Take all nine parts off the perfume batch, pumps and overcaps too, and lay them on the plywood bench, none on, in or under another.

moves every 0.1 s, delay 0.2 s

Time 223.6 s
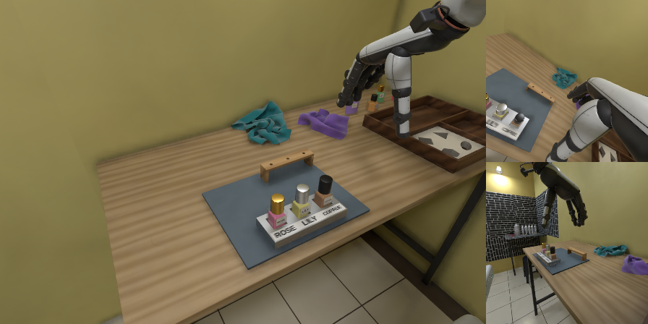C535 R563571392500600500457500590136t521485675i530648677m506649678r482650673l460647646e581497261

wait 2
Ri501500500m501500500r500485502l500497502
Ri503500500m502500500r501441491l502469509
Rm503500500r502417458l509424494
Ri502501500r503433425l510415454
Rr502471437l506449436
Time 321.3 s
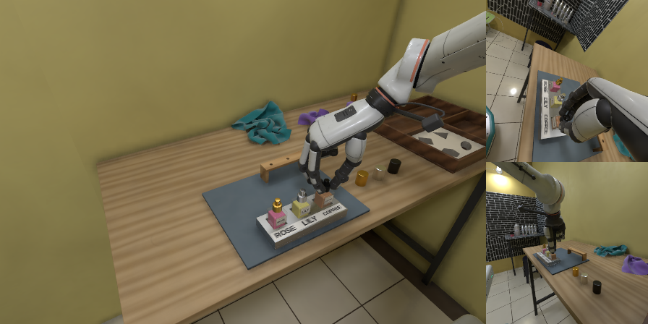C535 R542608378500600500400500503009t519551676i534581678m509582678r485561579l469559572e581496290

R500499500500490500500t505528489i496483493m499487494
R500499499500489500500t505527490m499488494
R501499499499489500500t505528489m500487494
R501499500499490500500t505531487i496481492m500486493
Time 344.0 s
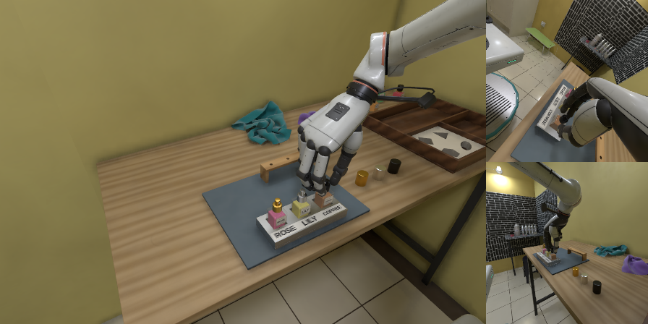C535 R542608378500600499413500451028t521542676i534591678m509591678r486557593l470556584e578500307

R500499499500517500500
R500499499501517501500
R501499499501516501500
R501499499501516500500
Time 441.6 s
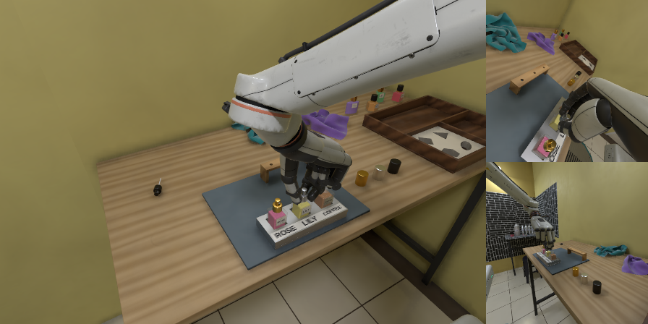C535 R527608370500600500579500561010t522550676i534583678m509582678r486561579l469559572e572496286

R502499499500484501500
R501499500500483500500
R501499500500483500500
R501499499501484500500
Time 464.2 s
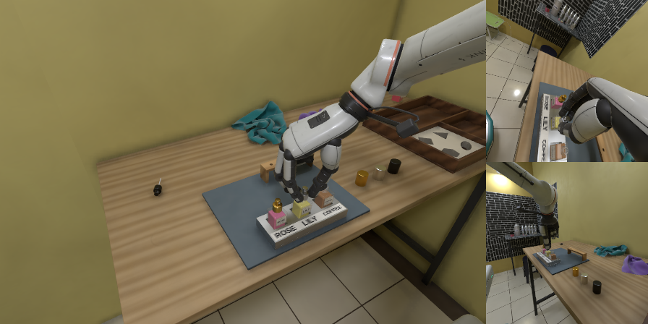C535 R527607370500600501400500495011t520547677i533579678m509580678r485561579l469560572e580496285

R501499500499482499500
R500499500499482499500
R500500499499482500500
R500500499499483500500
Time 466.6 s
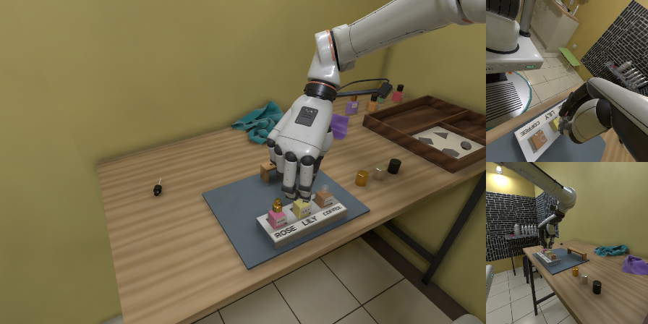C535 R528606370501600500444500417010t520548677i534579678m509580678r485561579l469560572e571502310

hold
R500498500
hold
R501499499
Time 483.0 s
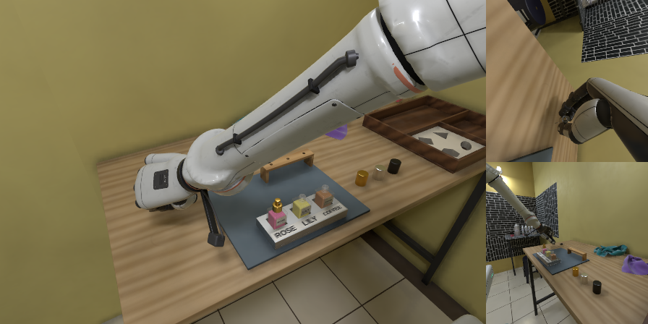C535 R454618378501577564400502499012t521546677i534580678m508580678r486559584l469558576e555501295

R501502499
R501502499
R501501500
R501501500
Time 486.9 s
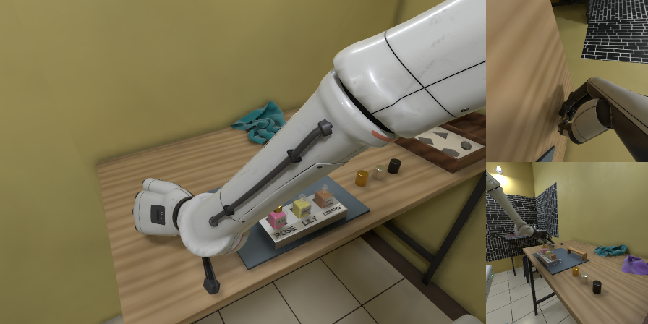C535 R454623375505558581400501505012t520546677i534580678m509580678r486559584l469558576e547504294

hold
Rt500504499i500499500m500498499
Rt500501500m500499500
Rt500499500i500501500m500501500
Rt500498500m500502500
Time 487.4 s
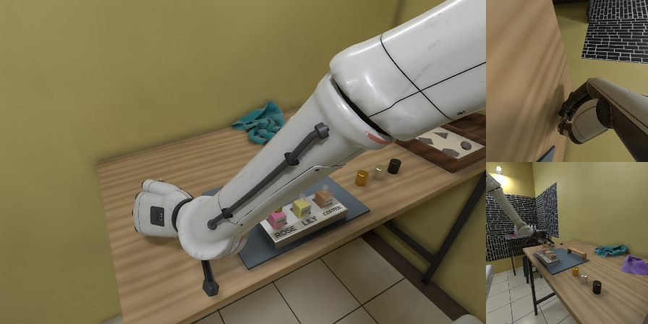C535 R454623375505558581400501505012t521546677i534580678m509580678r486559584l469558576e547504294

Rt500498500i500502500m500502500
Ri500502500m500502500
Ri500503500m500502500r500500501l500500501
Rt501502500i500503500m500503500r500498504l501498503
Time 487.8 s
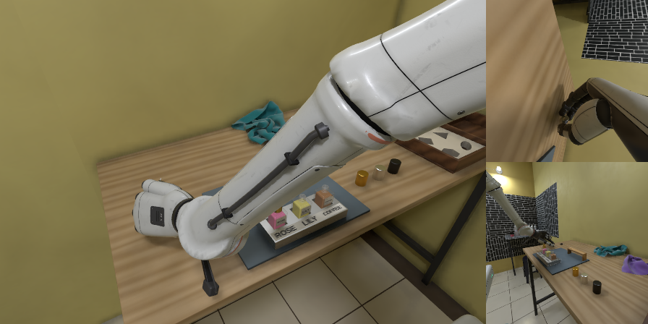C535 R454624375505558581400501505016t520544677i534581678m509582678r486559584l469558576e547504294

Rt501501500i500504500m500504500r500498507l501497504
Rr500499507l501498504
Ri500502500r500500503
Rr500500502l500500502
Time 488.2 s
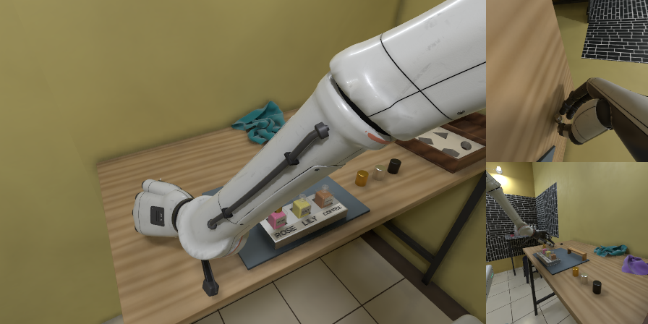C535 R454624375505558581400501505019t521545677i534585678m509586678r486557588l470555579e547504294

Rt500499500i500502500m500502500l500500502
Rr500500502l500500502
Ri500502500l501501502
hold
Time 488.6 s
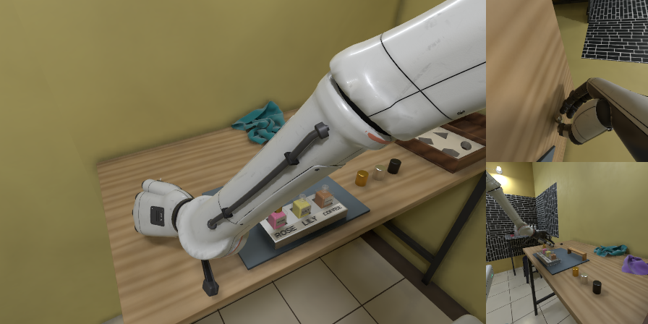C535 R454624375505558581400501505022t521544677i534588678m509589678r486557592l470555582e547504294

Rt500498500i500502500m500502500r500500501
Rl500500501
hold
hold
Rt501498500i500502500m500502500
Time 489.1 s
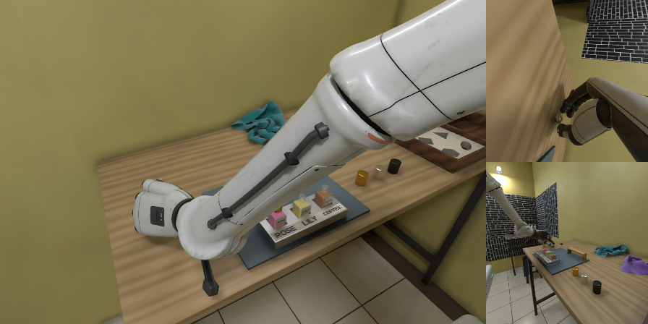C535 R454624375505558581400501505027t521542677i534591678m509591678r486557594l470555584e547504294

hold
hold
hold
Rt500498500i500502500m500502500
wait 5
R501491500500503501500
R501483500499507501500
R499475500498511501500
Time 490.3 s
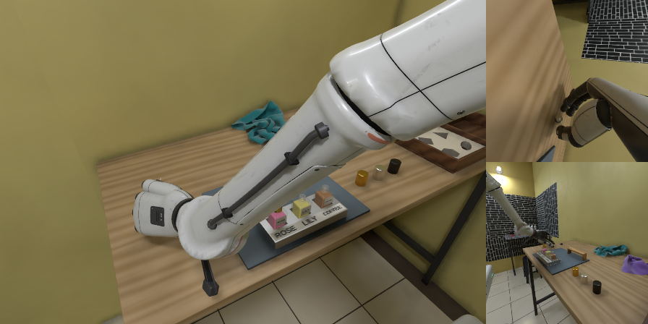C535 R454624375505558581400501505035t521539677i534594678m509595678r486557594l470555585e547504294

R498471501497514501500
R499472500496516502500
R501476500495517503500
R503482501494516504500
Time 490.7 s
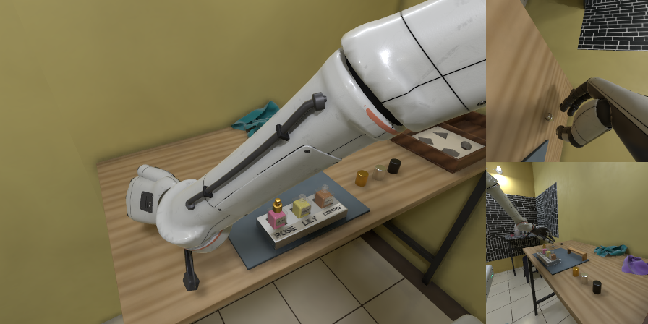C535 R454614376516560578402500520035t521538677i534595678m509595678r486557594l470555585e549503291

R504485501494516505500
R504487501494516505500
R504488500495516505500
R504489500495516505500
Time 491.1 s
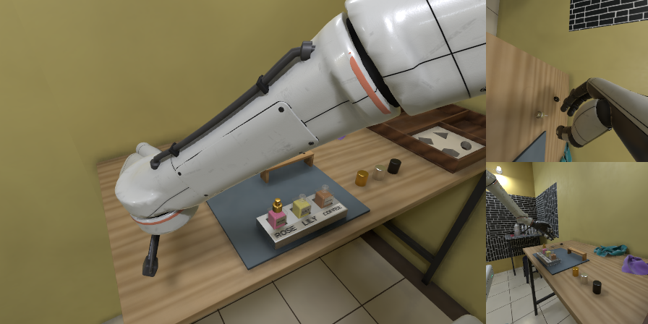C535 R456607375530568567410497544035t521538677i534595678m509595678r486557594l470555585e549502290

R504489501494515505500
R504488501494515505500
R505488501495516505500
R505488501495516505500
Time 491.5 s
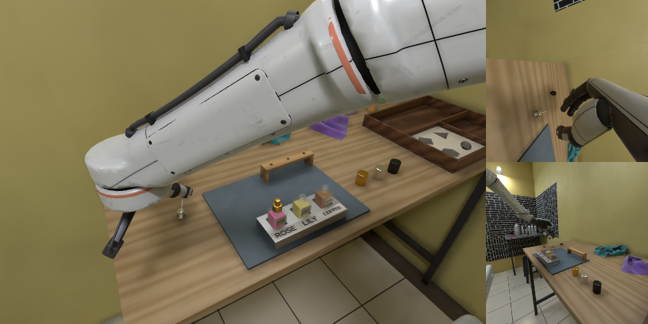C535 R458603374538576552423495564035t521538677i534595678m509595678r486557594l470555585e547503290

R506489502494516505500
R506489502494516505500
R506488501494516505500
R506489500494515505500
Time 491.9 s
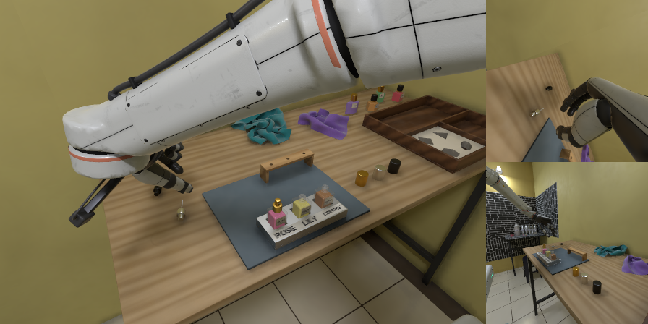C535 R460599374542584535441496581035t521538677i534595678m509595678r486557594l470555585e545504291

R507490501495515505500
R509492501497516506500
R510493500499516506500
R512495499501515506500
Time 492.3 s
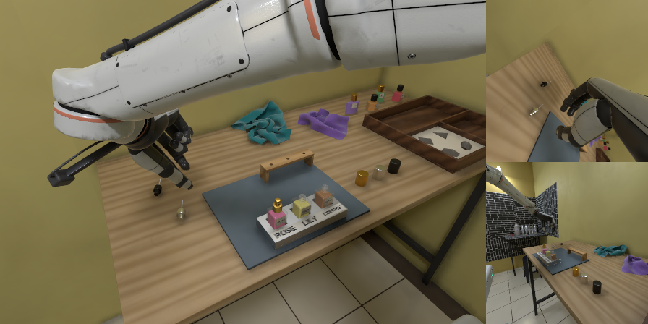C535 R463594373540590516465499594035t521538677i534595678m509595678r486557594l470555585e544505294

R514496499502516506500
R514497499501516506500
R514498499501516506500
R515498499502516506500
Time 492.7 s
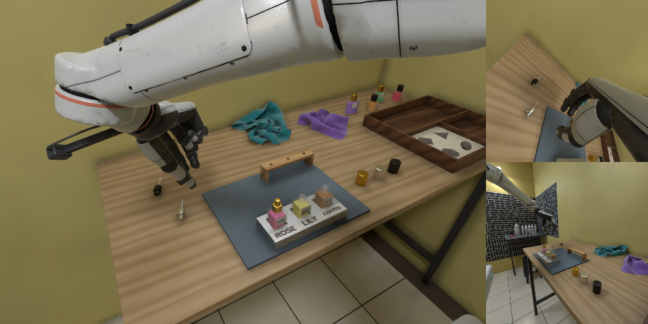C535 R467593373534594509486496599035t521538677i534595678m509595678r486557594l470555585e545505294

R515497498502516506500
R515497498501516505500
R516497498501516505500
R516497498501516506500
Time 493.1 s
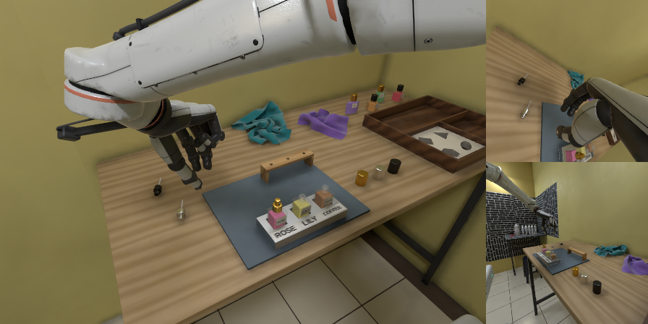C535 R472593372526597503511494599035t521538677i534595678m509595678r486557594l470555585e547504293

R515497498501516506500
R515497498501516506500
R515498497501516506500
R515497497501516506500
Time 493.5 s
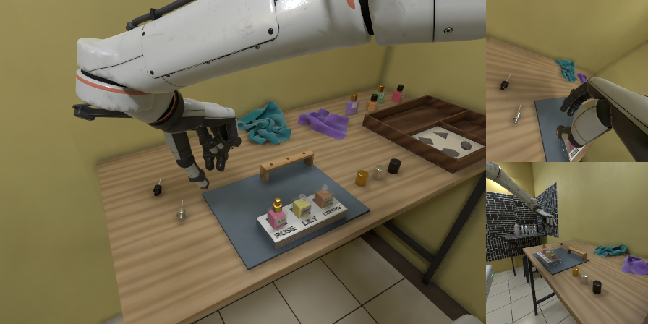C535 R477592371517599500535494593035t521538677i534595678m509595678r486557594l470555585e549503293

R514496498501516506500
R514496498501516506500
R515498497501516505500
R515499497501516504500
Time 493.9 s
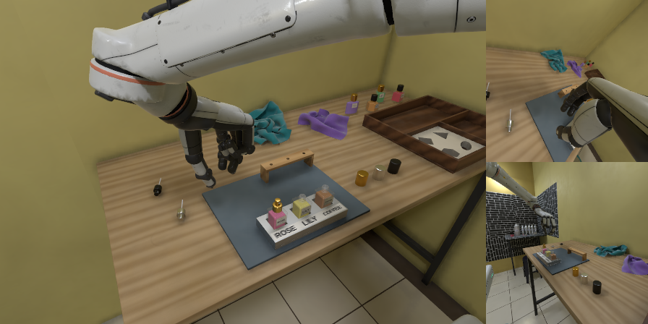C535 R483591369506600499557497582035t521538677i534595678m509595678r486557594l470555585e552502293

R515499497501517503500
R515500497500517501500
R515501497499517500500
R515502497499517499500
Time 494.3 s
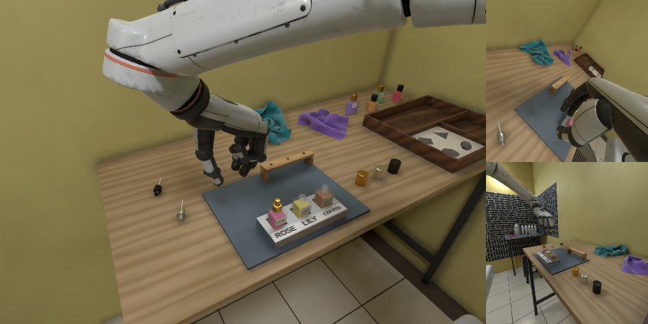C535 R488590368499600501576500565035t521538677i534595678m509595678r486557594l470555585e554501293

R516502497499517499500
R516501497499517499500
R516500497500518500500
R515501497500518500500
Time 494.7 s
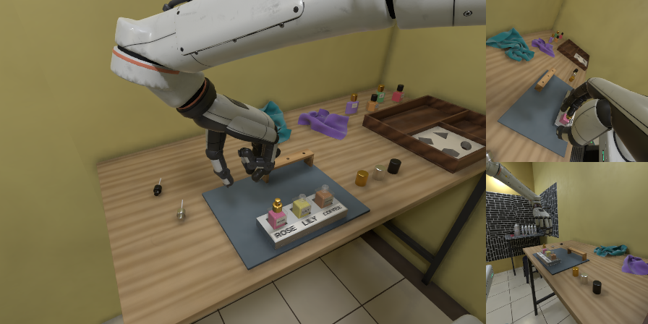C535 R494591367499600501590501543035t521538677i534595678m509595678r486557594l470555585e553502295

R515502497499517499500
R516502498499517499500
R516501498499517500500
R515501497499517500500
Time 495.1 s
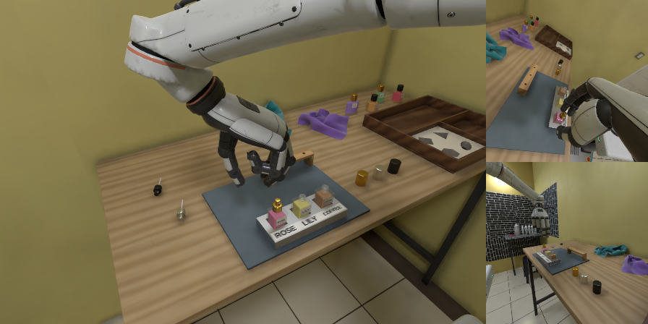C535 R502592365499600501599501514035t521538677i534595678m509595678r486557594l470555585e552503298

R515502497500517500500
R516502497500517499500
R516502496499517500500
R513507497499515500500
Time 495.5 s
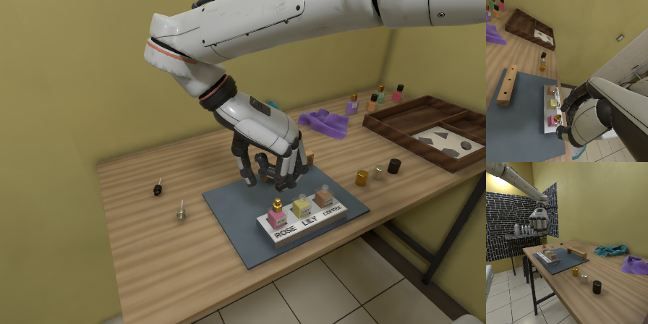C535 R507593364499600501600501490035t521538677i534595678m509595678r486557594l470555585e553503300

R510512498499511500500
R506515499500506499500
R502513499500502500500
R500508499
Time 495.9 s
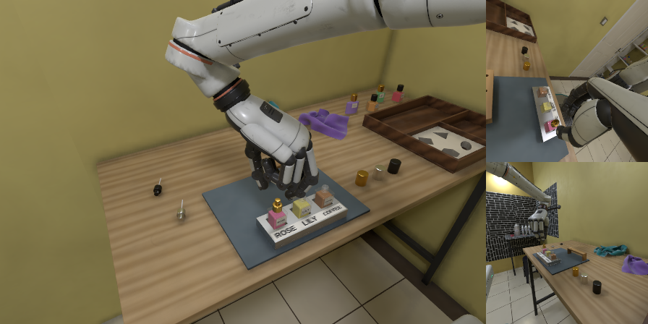C535 R512596363499600501595501469035t521538677i534595678m509595678r486557594l470555585e554503302

hold
R502499500
hold
hold
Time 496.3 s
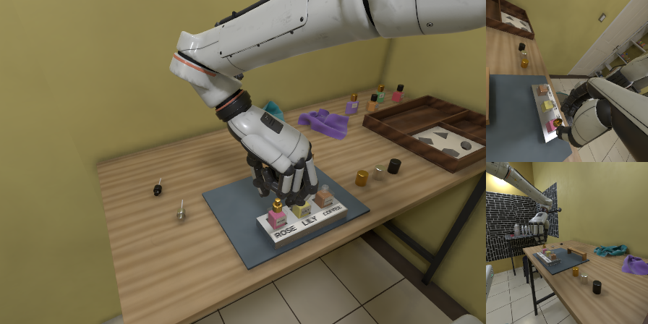C535 R513600363499600501594501467035t521538677i534595678m509595678r486557594l470555585e553504303

hold
R501502500i500499500m500499500
R501506500t500502500i500498500m500498500
R501509499
R501511499
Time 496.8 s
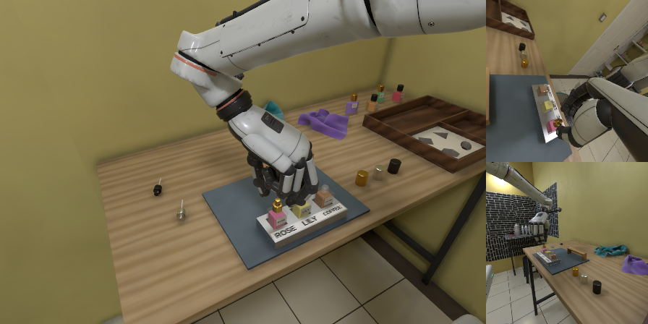C535 R513600363499600501594501467035t521539677i534594678m509595678r486557594l470555585e553504303

R500512499500499500500i500499500m500499500
R500512499t500502500
R501509499500500500500t500501500m500499500
R502506499
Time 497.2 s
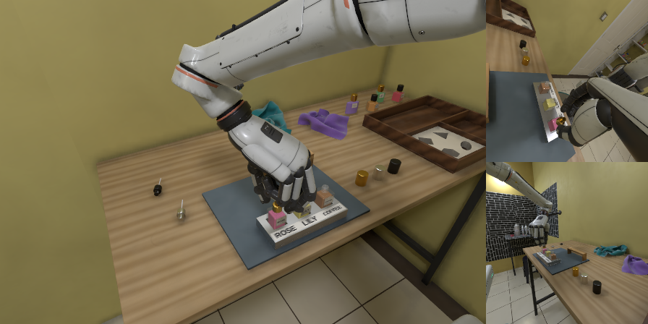C535 R513606363500600501595500467031t522540677i534592678m509593678r486557594l470555585e552505304

R502502500
hold
hold
Rt500504500i500497500m500496500
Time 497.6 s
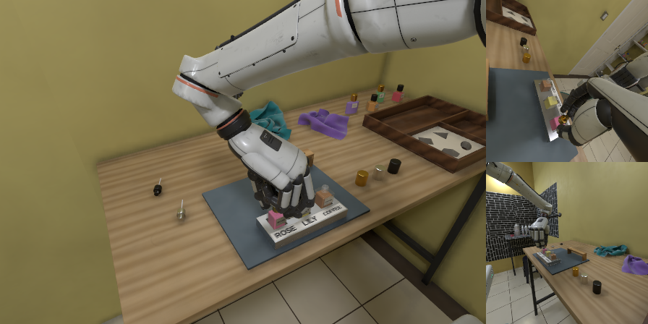C535 R513609363500600500595500467029t522541677i534592678m509592678r486557594l470555585e551505305

Rt500506500i500495500m500494500
Rt500506500i500494500m500494500
Rt500506500i500494500m500494500
Rt500506500i500494500m500494500
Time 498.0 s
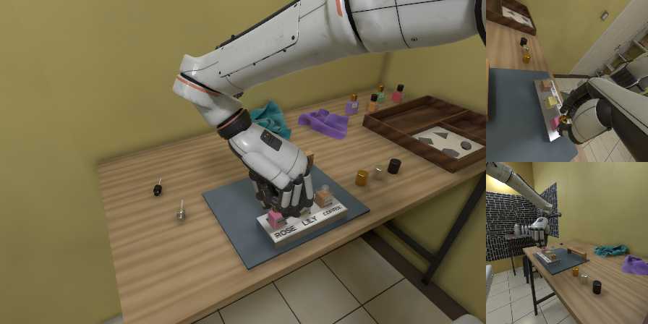C535 R513609363500600500595500467021t522546677i534588678m509587678r486557594l470555585e551505305

Rt500501500i500494500m500494500
Ri499499499m500494499
Rt500501499i499500499m500494499
Rt500511498i499495499m500498499r500500499
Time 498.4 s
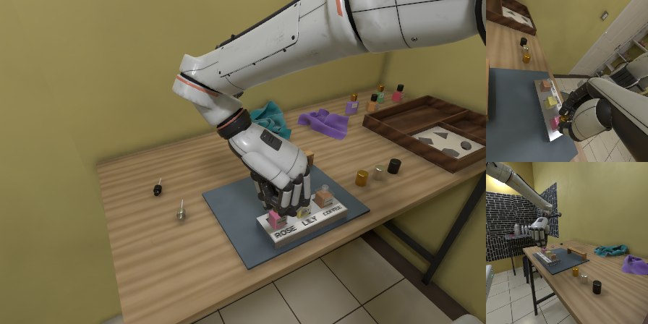C535 R513608363500600501595500467013t522547678i534583679m509580679r486557594l470555585e551505305

Rt501520495i499490498m500495497r500500496l500501497
Rt501523493i498489497m500493496l501501496
Rt502522493r500500496
Rm499492496r500500496l501501496
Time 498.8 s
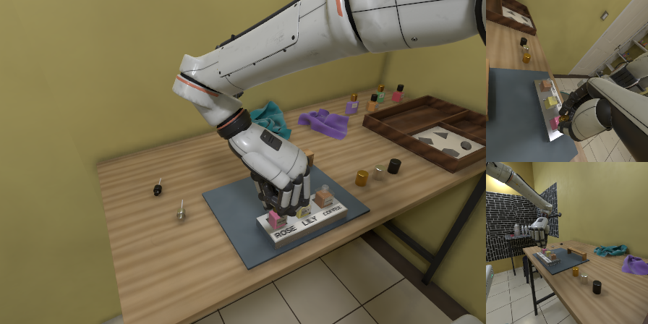C535 R513609363500600500595500467011t521548678i534582679m509579678r486557591l470556583e551505305

Rt502521493i498489496r500500496
Rr500501496l500501497
R501500499500499500500t502522493i498488496r500501496l500501497
R501500500500496500500t502523492m500491496r499501496l500501497
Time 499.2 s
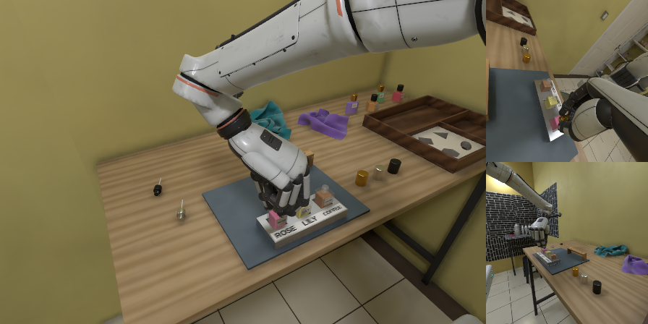C535 R513609363500600501595500467009t521550677i534582679m508579678r486557587l470557578e551505305

R502499500500492500500t502524492r499501496l500501497
R502499499500488500500t502526491i497486495m500490495l500501497
R502500499500484500500t502527490m499489494r500502498
R502499499500483499500m499490495r500502498
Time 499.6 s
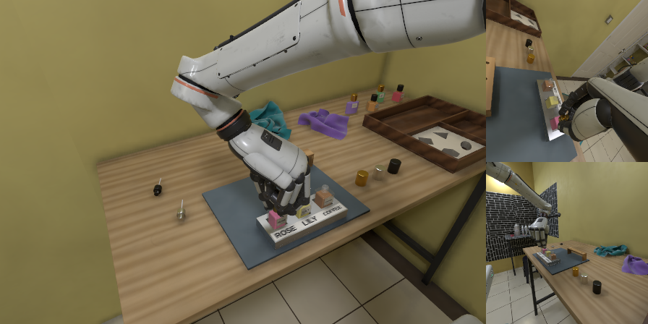C535 R513608363500600501597501476009t522550677i535582679m509578678r486559582l469559574e551505304

R502499499500482499500t500527490i496485494
R502500500500482500500
R503500500500482500500
R502498500500483500500
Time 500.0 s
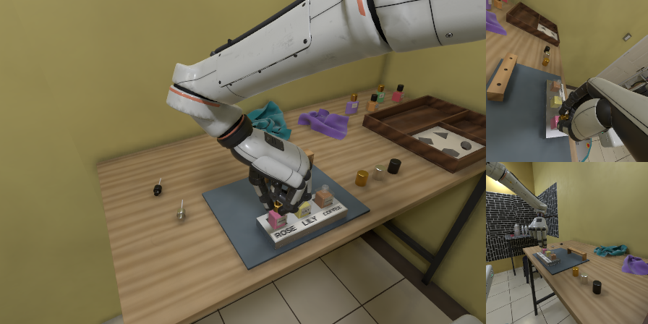C535 R513608363500600500600500501007t524551677i534583679m508576677r486560580l469559572e554503299

R501499499500483500500t497525491i497482494m500494497r499501499
R501499499500482500500
R501499499501482500500t494525491m500495498
R502498500501483500500
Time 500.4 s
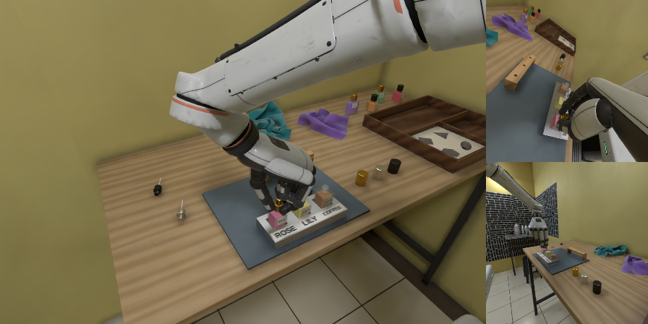C535 R513609363500600500596500528006t527552677i535584679m508575676r486561580l469559572e558500295

R501498500500482500500
R501499500500482500500
R501499499500483501500t492524491i496479492m500497498
R501499499500487501500
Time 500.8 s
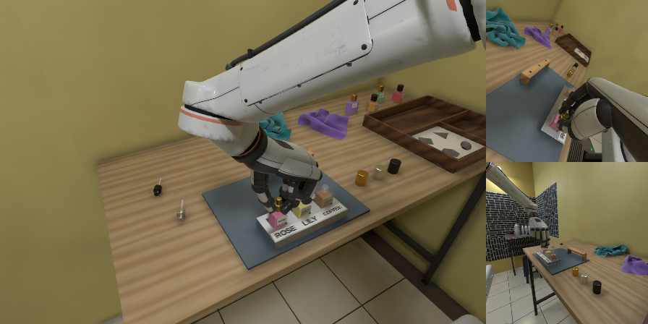C535 R513609363500600500586500552006t527552677i535586680m508574676r485561579l469559572e563498290

R501499500500491501500
R500499500500493501500
R500499499500493501500
R501499499500493500500t502525491i495480493m500492496
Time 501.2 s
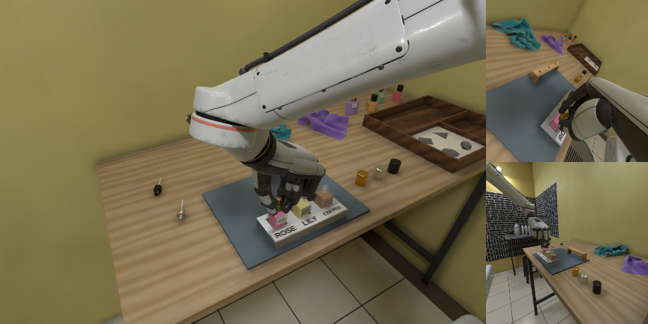C535 R513609363500600500576500565008t522552677i536587680m508576677r485561579l469559572e567497287

R501499499500493500500
R501499500500493501500
R501499500499493501500
R501499500499494500500
